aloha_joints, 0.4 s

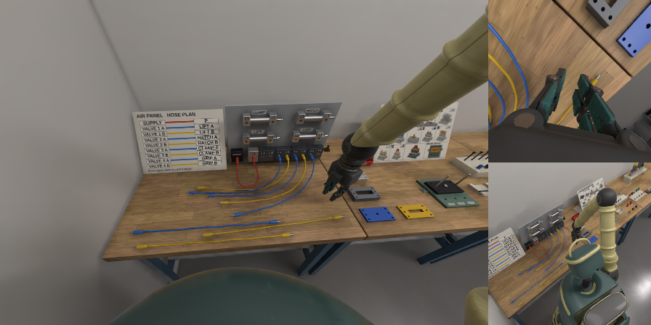R joints 154 9 -4 132 -24 -21 73, 551 -299 91, 4 -5 -100, -84 -53 0, 24. Torso joints 556. Head 6 43. Camera 133 8 610, 73 7 -68, 10 -100 0
[2.694, 0.157, -0.074, 2.297, -0.427, -0.373, 1.267, 0.21, 0.556, 0.098, 0.751]

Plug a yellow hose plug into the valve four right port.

[2.705, 0.100, -0.129, 2.398, -0.311, -0.284, 1.403, 0.21, 0.556, 0.096, 0.749]
